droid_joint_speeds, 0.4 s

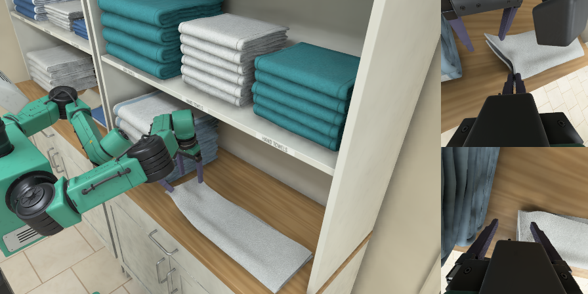R joints 110 26 -115 86 105 -73 43, 553 -106 65, 9 0 -100, 20 -98 1, 72. L joints 96 21 -105 122 50 -58 105, 441 -131 87, 45 -44 -77, -26 -90 36, 4. Torso joints 680. Camera -37 -865 810, 58 60 -55, 72 -69 0

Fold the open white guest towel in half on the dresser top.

[-0.16, -0.10, -0.01, -0.19, 0.00, -0.03, -0.08, 0.10, 0.01, 0.00, 0.01, 0.00, 0.01, -0.01, 0.00, 0.92, 0.000]
